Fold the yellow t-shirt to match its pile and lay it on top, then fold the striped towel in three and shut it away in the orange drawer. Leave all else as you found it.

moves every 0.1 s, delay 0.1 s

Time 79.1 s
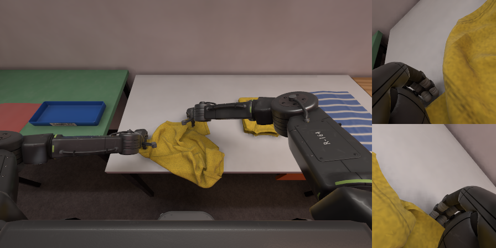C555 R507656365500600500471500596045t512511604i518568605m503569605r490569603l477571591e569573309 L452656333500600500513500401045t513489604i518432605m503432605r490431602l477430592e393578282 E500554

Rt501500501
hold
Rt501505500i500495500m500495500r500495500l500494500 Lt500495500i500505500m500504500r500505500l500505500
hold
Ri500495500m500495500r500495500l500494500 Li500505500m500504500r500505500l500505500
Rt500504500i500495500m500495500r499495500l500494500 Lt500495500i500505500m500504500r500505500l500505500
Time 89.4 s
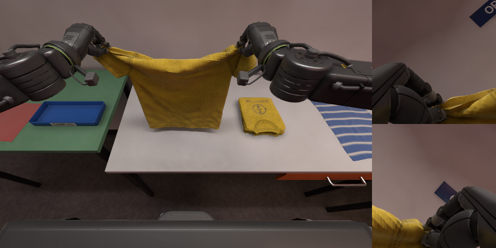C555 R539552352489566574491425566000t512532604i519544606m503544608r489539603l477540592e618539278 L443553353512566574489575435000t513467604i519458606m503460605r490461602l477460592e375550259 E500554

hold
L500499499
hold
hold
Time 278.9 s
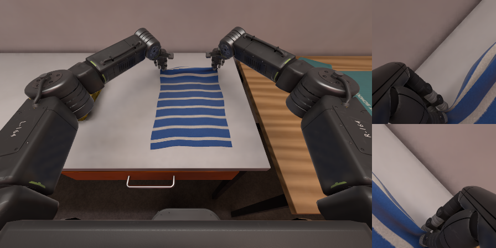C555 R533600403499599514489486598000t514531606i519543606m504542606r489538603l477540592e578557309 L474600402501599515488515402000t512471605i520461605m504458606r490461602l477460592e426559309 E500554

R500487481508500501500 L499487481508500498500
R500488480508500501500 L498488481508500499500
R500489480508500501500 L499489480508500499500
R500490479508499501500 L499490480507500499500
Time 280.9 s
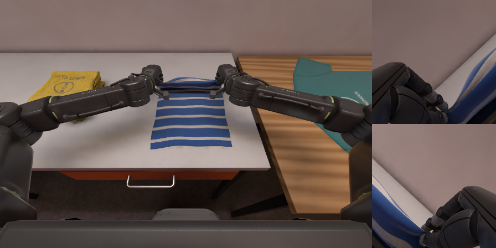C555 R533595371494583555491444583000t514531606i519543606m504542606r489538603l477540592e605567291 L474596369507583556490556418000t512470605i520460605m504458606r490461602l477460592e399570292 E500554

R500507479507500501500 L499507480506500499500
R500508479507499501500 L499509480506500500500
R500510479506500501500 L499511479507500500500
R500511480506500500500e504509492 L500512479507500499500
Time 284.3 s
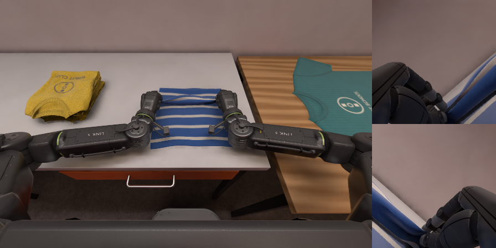C555 R533606356492567574493425566005t513530605i518546607m504550605r488548603l475549593e608579283 L474607355509566575492575434005t512470604i519455605m503452605r489452603l475451593e396582283 E500554

Rt499484500i499518499m500514500 Lt500515501i499481500m500485500r501488499l501487499
Ri499509498r501508499l501507499 Li499490500r501491499l501493499
Rt500497500l501505499 Lt500503500l501495499
Rm500501500 Lr500496500
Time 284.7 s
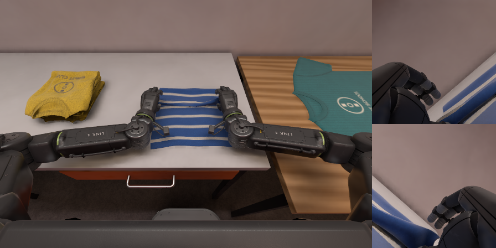C555 R533606356492566574493425566035t512515605i517563605m503563605r489563602l476563592e608579283 L474607355509566575492575435034t513484604i518437606m503437605r490438602l476436592e396582283 E500554

Rl501502500 Ll501499500
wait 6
Lt500501500
hold
hold
R500498492 L500498492
R500496486 L500496485
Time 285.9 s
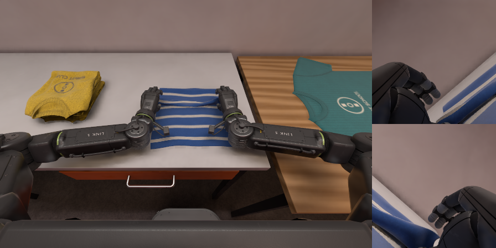C555 R533606356492567574493425566036t513515605i517563605m503563605r490564602l477565592e608579282 L474606355509566575492575434035t513484604i518437606m503437605r489436602l477435592e396582283 E500554

R500494482 L499494482
R500492484e504496497 L499492484
R500490488498500500500e504492500 L500490489497500501500
R500488491495500500500 L500488492495500501500
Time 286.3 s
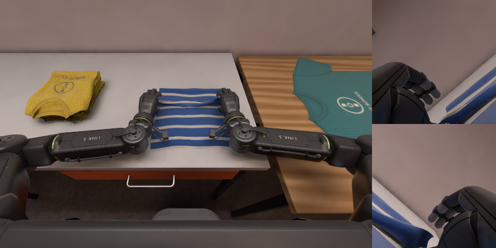C555 R533604350492567574492426566036t513515605i517563605m503563605r490564602l477565592e610578281 L474604349509567574492575434035t513485604i518437606m503437605r489436602l477435592e394582282 E500554

R500485493493500500500 L500485493493500501500
R500483494492500499500 L500483494492500501500
R500480496492500499500 L500480495492501501500e498483506
R500480497492500499500 L501479496492501501500e498482507
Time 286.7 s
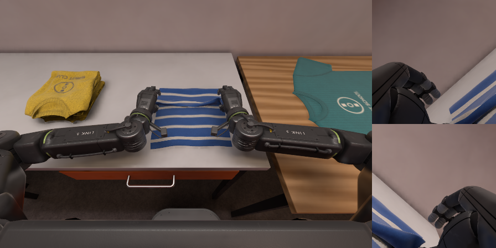C555 R533598348493573568492432573035t513515605i517563605m503563605r490564602l477565592e611574282 L474599347509573568491568427036t513485604i518437606m503437605r489436602l477435592e393578283 E500554

R499485498 L500485497
L500492498
R500497499
hold
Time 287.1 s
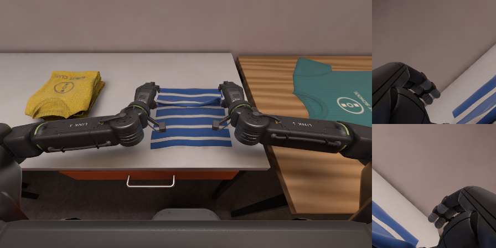C555 R533595348493576564492436576035t513515605i517563605m503563605r490564602l477565592e612571283 L474595347508576564490565424036t513485604i518437606m503437605r489436602l477435592e393574284 E500554

hold
R500499499 B496500500
B484500500
B468500500
B455500500
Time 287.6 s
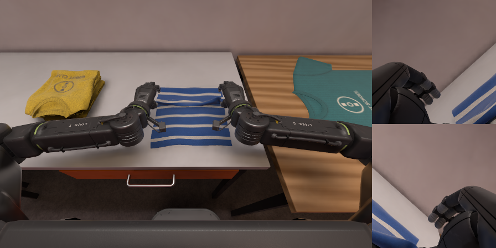C555 R533595347493577564492436576035t513515605i517563605m503563605r490564602l477565592e612571278 L474596346508577564490564424035t513485604i518437606m503437605r489436602l477435592e393574279 E500554

B449500500
B450500500
B458500500
B472500500
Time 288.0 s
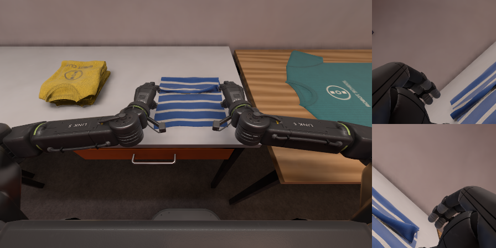C554 R533594348493576564492435576035t513515605i517563605m503563605r490564602l477565592e612571282 L474595347508576564490565425036t513485604i518437606m503437605r489436602l477435592e393575283 E500554

L500501503 B488500500
hold
hold
hold
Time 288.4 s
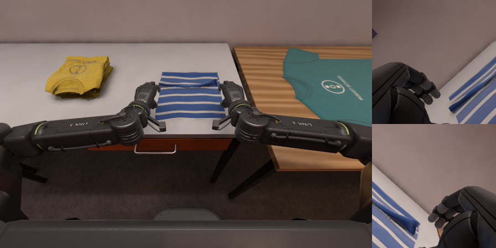C555 R533595348493576564492436576035t513515605i517563605m503563605r490564602l477565592e612571283 L474595347508576564490565424036t513485604i518437606m503437605r489436602l477435592e393574284 E500554

hold
hold
hold
hold
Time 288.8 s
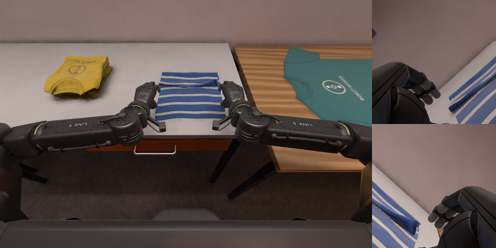C555 R533595348493576564492435576035t513515605i517563605m503563605r490564602l477565592e612571283 L474595347508576564490565424036t513485604i518437606m503437605r489436602l477435592e393574284 E500554

R500498517495500499500t500504500i500497500m500497500r500497500l500497500 L501498518495500501500t500497500i500504500m500503500r500503500l500503500
R500496534489500499500i500499500m500499499l500496500 L502496536489500502500t500496500i500503500m500501500
R500495547485500499500t501509499i500497500m500498500r500497500 L503495549485500502500t501491499i500505499m500502500r500503500
R500495550484500499500t500501500i500501500e484480524 L503495552484500502500t500501500i500501500e519480525
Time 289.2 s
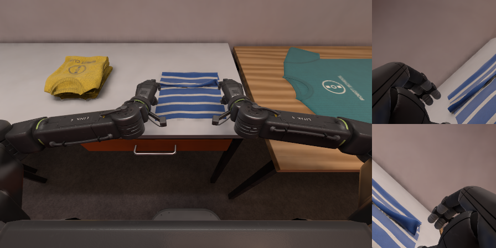C555 R533595355494581558491442581031t513518605i517562605m504561605r490561602l477562592e609569287 L474595354507581558489558420030t513482604i518440606m503438605r489439602l477437592e396572289 E500554

R501495549484499499500t500505499i500498500m500498500 L503495550484500502500t500496499i500503499m500502499e521479525
R501494547484499498500t499498500 L503495548484500502500t500502500i500499500m500502500e523478525
R501495546484500499500m500499500 L503496547484500502500m500501500
R500497546484500499500 L503497547484500502500t500502501
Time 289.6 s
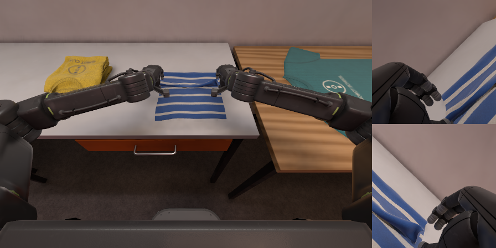C555 R533594372496591540489459591026t513521604i517560605m504560605r490560602l477562592e602562295 L475595372505591540488541409026t513480604i518442605m503440605r489440602l477438592e404564297 E500554

R501499546484500499500 L502498547484500502500
R501501546485500498500 L502500546484500502500
R501504545485500498500 L503503545485500502500
R501508544485500498500 L503507544485499502500
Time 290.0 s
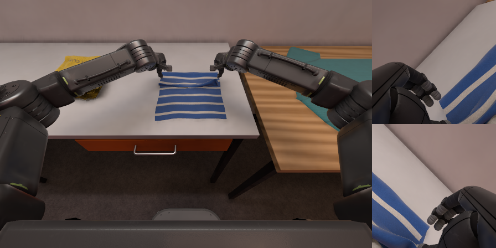C555 R534595388498598521489479597027t512520604i517559605m504560605r490560602l477562592e590558304 L475595388503598521487521403028t513481605i518440605m503440605r489440602l477438592e417560305 E500554

R501510542485500498500 L503510542486499502500
R501511540486500498500 L503511539486500502500
R501509527490500499500 L502508526490500501500
L501504511
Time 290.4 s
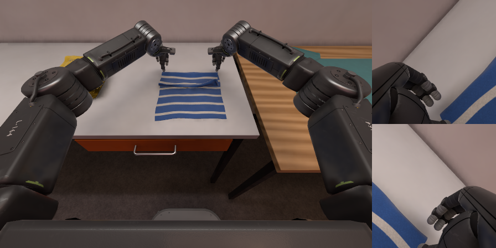C555 R534598402499600502488498599027t512520604i517559605m504560605r490560602l477562592e569556311 L476599402501600502487502401028t513481605i518440605m503440605r489440602l477438592e439557312 E500554

L500501501
L500499498
hold
hold
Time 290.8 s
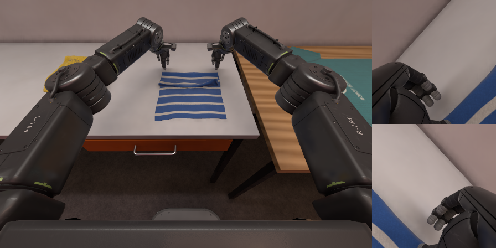C555 R534599404500600500488500599027t512520604i517559605m504560605r490560602l477562592e567556312 L477599404500600500487500401028t513481605i518440605m503440605r489440602l477438592e442557312 E500554

R499507499 L499507499
R499514498 L499514498
R499520496 L499519498
R500521496 L499520499
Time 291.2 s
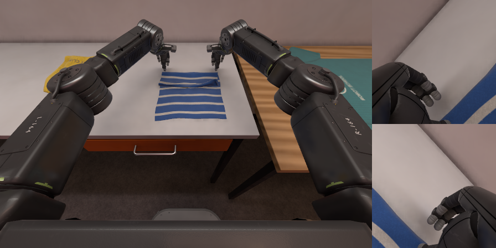C555 R534602404500600500488500599027t512520604i517559605m504560605r490560602l477562592e567558311 L476603404500600500487500401028t513481605i518440605m503440605r489440602l477438592e442559312 E500554

R500521496 L499521499
R500520496 L499520499
R499513497 L499514498
hold
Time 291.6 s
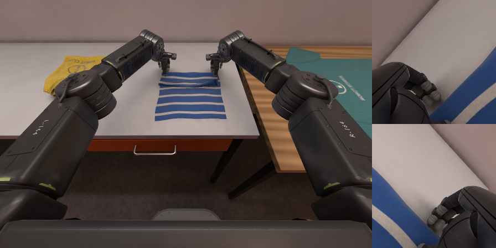C555 R534610403500600500488500599027t512520604i517559605m504560605r490560602l477562592e567562311 L476610404500600500487500401028t513481605i518440605m503440605r489440602l477438592e444562312 E500554

R500501498
Rt501499500
hold
Rt501501501i500499501m500497500r500498500l500498500 Lt500498500i500502500m500502500r500503500l500503500
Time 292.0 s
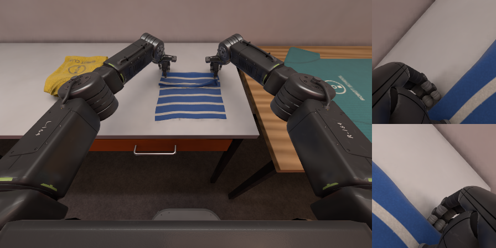C555 R534611404500600500488500599027t512520604i517559605m504560605r490560602l477562592e567562311 L476611405500600500487500401027t513480604i518440605m503440605r489440602l477438592e444562312 E500554

R500501497t500503501i500496501m500495500r500496500l500495500 L499501497t500495500i500504500m500504500r500505500l500505500
R499501496i500495500m500495500r500496500 L499501496i500504500m500504500r500505500
R499501495t500505500i500493500m500495500r500496500l500495500 L499501496t500495500i500504500m500504500r500505500l500505500
Rt501505500i500493500m500495500r500496500l500495500 L500501496t500496500i500504500m500504500r500505500l500505500
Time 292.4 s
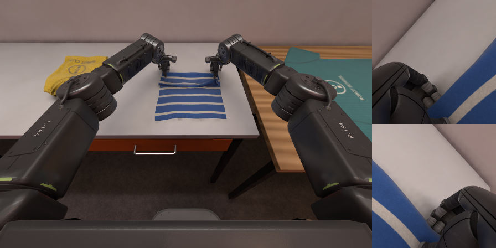C555 R534610403500600500488500599019t511523605i517555606m504555606r490556602l477557592e568562311 L476611404500600500487500401020t513477604i518445605m503445605r489445602l477443592e442563312 E500554

R500501497t501505500i500494500m500494500r500496500l500495500 Lt500496500i500505500m500504500r500505500l500505500
R501501497t501505500i500493500m500494500r500496500l500495500e501497501 L500501497t500496500i500505500m500505500r500506500l500505500
Rt501506499i500493499m500494499r500496500l500494500 Lt500495500i500505500m500505500r500506500l500505500
Rt501506499i500493499m500493499r500496500l500494500 Lt500495500i500505500m500505500r500506500l500505500
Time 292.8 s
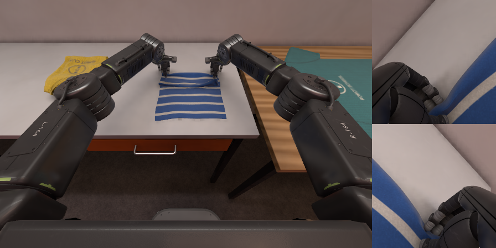C555 R534610402500600500488500599008t512527605i517547606m503549606r490551602l477550592e569561311 L476611403500600500487500401012t512473605i518449606m503449605r489452602l477449592e441563312 E500554

Rt500506500i500493499m500493499r500495500l500494500 Lt500494500i500506500m500505500r500506500l500505500
Ri500494499m500494499r500495500l500494500 Lt500493500i500507500m500506500r500506500l500505500
R500501499t500500499i500494498m500493499r500495500l500494500 Lt500498499i500507499m500507499r500506500l500505500
Rt500500499i500494498m500493499r500495500 Li500509498m501508499l500506500
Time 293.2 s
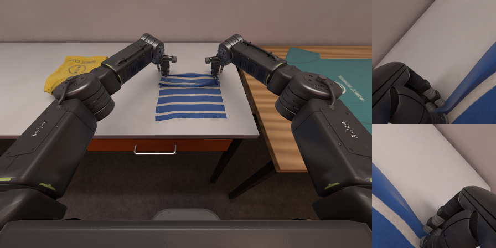C555 R534610402500600500488500599002t513529605i518543606m503544606r490545602l476543592e569561311 L476610403500600500487500401006t512472606i518455606m503452607r489459603l477456592e441563312 E500554

Rt500503499i500497499m500495499r500495500 Li500507498m501509498r500503499
Rt500511498i499496499m500499498r500494500 Lm501509498
Rt501517495i499494497m501498497 L499502498t501489497i499502499m500504497
Rt502520493i499491496m501496497 Lt501483496i499504499m500505497
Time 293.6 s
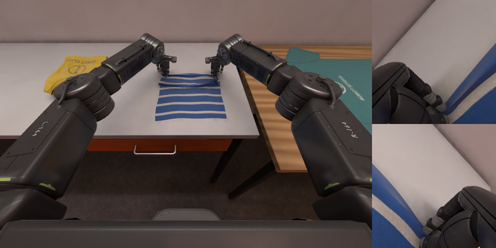C555 R534610402500600500488500599001t513529605i518542606m503544606r490539602l476540592e569561311 L476610403500600500487500401002t513473605i518461604m503457607r489462602l476460592e441563312 E500554

Lt502479493i499506497m501506496
hold
hold
Lt501482494
hold
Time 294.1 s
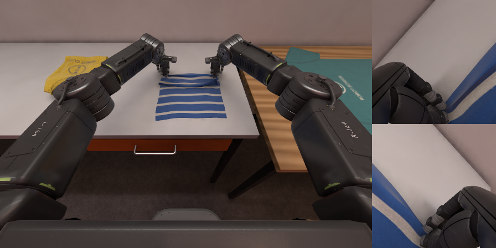C555 R534610402500600500488500599000t513531605i519543606m504544606r490538602l476540592e569561311 L476611403500600500487500401000t514470605i519459605m504455607r489462602l477460592e441563312 E500554

hold
R501496499502500500500 L499496498502500500500
R501490498504500500500 L499491496504500500500e486497499
R501485496505500500500 L499486494505500499500e480495498
R501482493506500500500 L498482492505500499500e480493498
R501481492506500501500t501517494 L498481490505500499500
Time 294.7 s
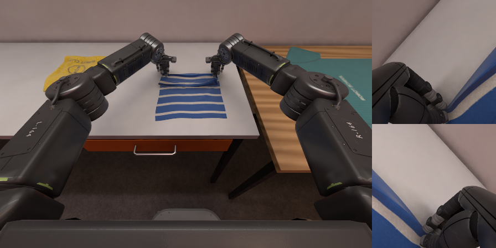C555 R534607401500600504488496599000t513531605i519543606m504544606r490538602l476540592e574560309 L476608402501600504487504401000t514469605i519459605m504455607r489462602l477460592e434561310 E500554

R501482492506500501500 L499481489506500499500
R500482491506500501500 L500481489506500499500
R500481489507500501500 L499481487507500499500
R500480486507500501500 L499480485507500499500
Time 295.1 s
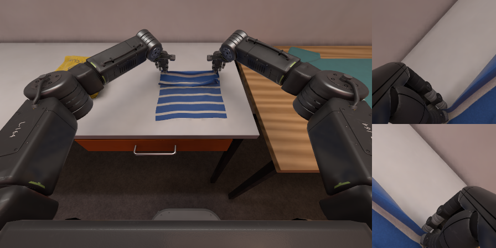C555 R534601399499599512489488599000t514532605i519543606m504543606r490538602l476540592e581558308 L476601399501599512488512401000t514469605i519458605m504455607r489462602l477460592e426560309 E500554

R500480484508500501500 L499479483508500499500
R500480481508500501500 L499479482508500499500
R500480480508500501500 L499480481508500499500
R500481479507500501500 L499481480508500499500
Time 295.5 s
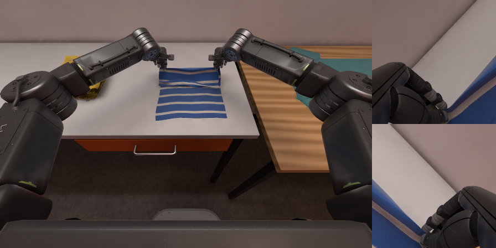C555 R534594394498597522489478597000t514532605i519543606m504543606r490538602l476540592e589557304 L476594394502598522488522403000t514469605i519458605m504455607r489462602l477460592e418559306 E500554

R500482479507500501500 L499482479508501498500
R500483479508500501500 L499483479507501499500
R500484479508500501500 L499485479507500499500e484497492
R500485479508500501500 L500485479507500499500
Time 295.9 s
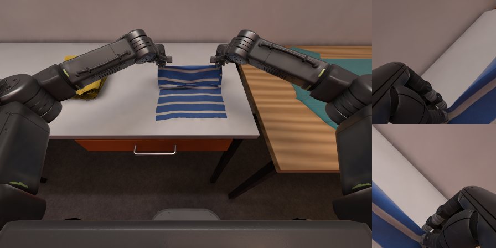C555 R534587387496595532490468594000t514532604i519543606m504544606r490538602l476540592e596556300 L476587387504595531488531406000t514469605i519458605m504455607r489462602l477460592e411558303 E500554

R500485479507499501500e514498490 L499486479508500499500
R500485478507500501500e515497489 L499485478508500499500
R500486477508500501500e513497490 L499486477508500499500
R500487476508500501500 L499487477508500499500
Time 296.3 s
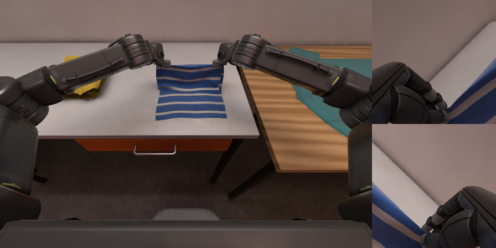C555 R534582380495591540490459591000t514532604i519544606m504544606r490538602l476540592e601556296 L475582380505591541489541409000t514469605i519458605m504455607r489462602l477460592e406558299 E500554

R501487476508500501500 L500488476507500499500
R500488475507500501500 L500488476507500499500
R501490476507500500500 L499489477507500499500
R500493483505500500500 L499493483
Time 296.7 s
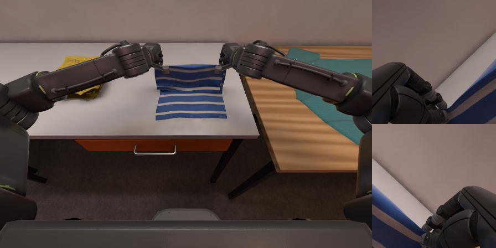C555 R534578372494587549491450586000t514532604i519544606m504544606r490538602l476540592e606556293 L475578373506587549489549414000t514469605i519458605m504455607r489462602l477460592e401559296 E500554

hold
L500499497501500500500
hold
hold
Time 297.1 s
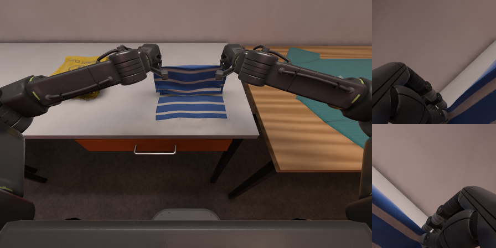C555 R534577370494585552491447585000t514533604i519544606m504544606r490538602l476540592e607557292 L475577370506585552489552415000t514469605i519458605m504455607r489462602l477460592e400559296 E500554

hold
hold
hold
hold
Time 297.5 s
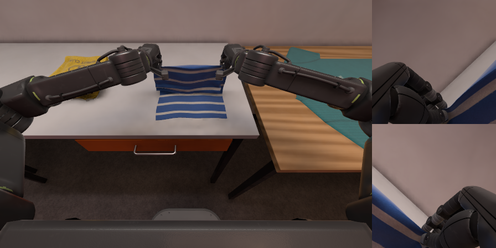C555 R534576370494585552491448585000t514533604i519544606m504544606r490538602l476540592e607557292 L475577370506585552489552416000t514469605i519458605m504455607r489462602l477460592e400559296 E500554

hold
hold
hold
hold
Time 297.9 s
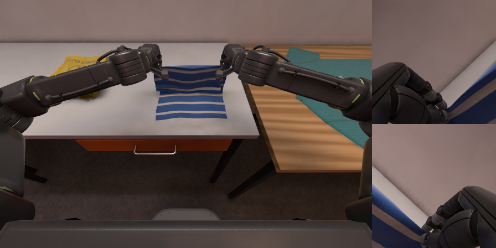C555 R534577370494585552491448585000t514533604i519544606m504544606r490538602l476540592e607557292 L475577370506585552489552416000t514469605i519458605m504455607r489462602l477460592e400559296 E500554

hold
hold
hold
hold
R500503494502500500500 L499503494501500500500
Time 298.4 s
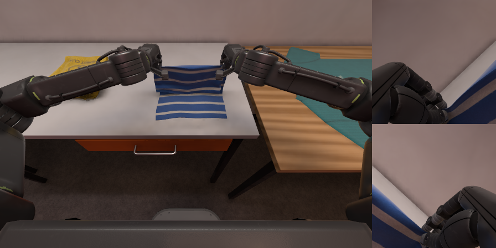C555 R534577370494585552491448585000t514533604i519544606m504544606r490538602l476540592e607557292 L475577370506585552489552416000t514469605i519458605m504455607r489462602l477460592e400559296 E500554

R500506489503500500500 L499507489503500499500
R500509485504500500500 L499509486504500499500
R500509485504500500500 L500509485504500499500
R500510485504500501500 L500509485504500500500
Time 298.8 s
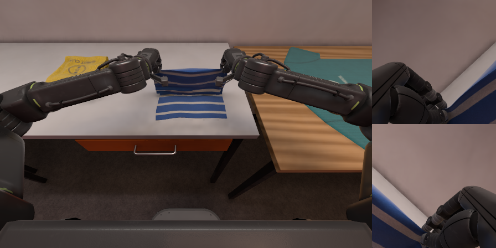C555 R534579366494583556491444582000t514533604i519544606m504544606r490538602l476540592e608559290 L475579366507583555490556418000t514469605i519458605m504455607r489462602l477460592e399562294 E500554

R500510485504500501500 L500509484504500500500
R500509484504500501500 L500509485504500500500
R499509484504500500500 L499509485504500499500e495507494
R499509485504500500500 L499510485504500499500e497506495
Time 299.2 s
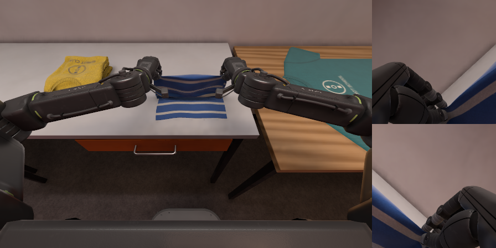C555 R534583361493580560491440580000t514533604i519544606m504544606r490538602l476540592e610563287 L475583361507580559490560421000t514468605i519458605m504458605r489462602l477460592e397565292 E500554

R499509485504500500500 L500509485504500500500
R500509485504500500500 L500509485504500500500
R500508485504500500500e503505495 L500508485503500500500
R500506489 L499506489
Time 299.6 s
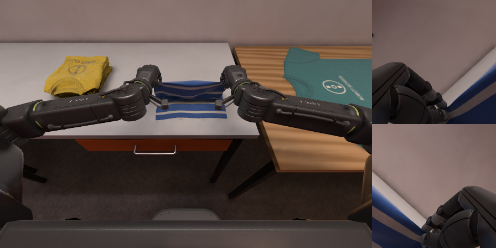C555 R534586356493577563491436576000t514533604i519544606m504544606r490538602l476540592e611565285 L475586356508577563490564423000t514468605i519458605m504458605r489462602l477460592e396567290 E500554

L500502494501500500500
L500501498
hold
hold
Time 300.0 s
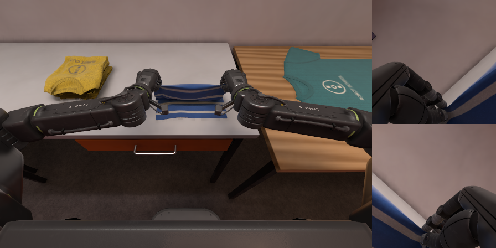C555 R534587355493576564491435576000t514533604i519544606m504544606r490538602l476540592e612565285 L475587355508577564490564424000t514468605i519458605m504458605r489462602l477460592e395568289 E500554

hold
hold
hold
hold
hold
